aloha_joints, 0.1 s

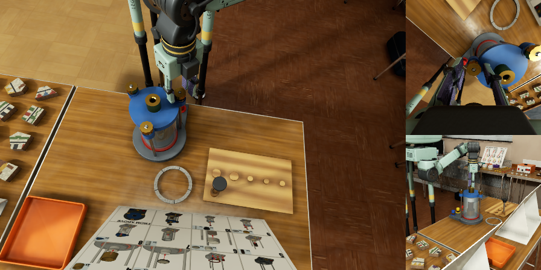R joints -86 112 65 126 58 95 90, 547 87 987, 0 0 -100, 68 -73 0, 42. Torso joints 614. Base. Camera 883 134 1457, -43 4 -90, -8 99 8
[-1.500, 1.953, 1.138, 2.205, 1.012, 1.666, 1.579, 0.35, 0.614, 0.000, 0.000, 0.000]

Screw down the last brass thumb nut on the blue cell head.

[-1.502, 1.960, 1.137, 2.200, 1.004, 1.665, 1.095, 0.35, 0.612, 0.000, 0.000, 0.000]
